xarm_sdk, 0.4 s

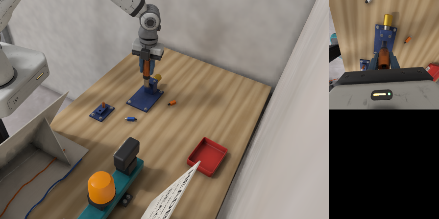R 599 211 152, 0 0 -100, 100 3 0, 29. Base. Camera 873 -671 852, -15 70 -70, 96 28 8
arm.set_servo_cartesian([599.2, 211.3, 151.9, -179.9, 0.2, 91.8])
arm.set_gripper_position(222)
base.move(0.0, 0.0, 0.0)

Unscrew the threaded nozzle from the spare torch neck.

arm.set_servo_cartesian([599.3, 211.9, 152.7, -179.9, 0.1, 149.7])
arm.set_gripper_position(0)
base.move(0.2, 0.0, 0.0)
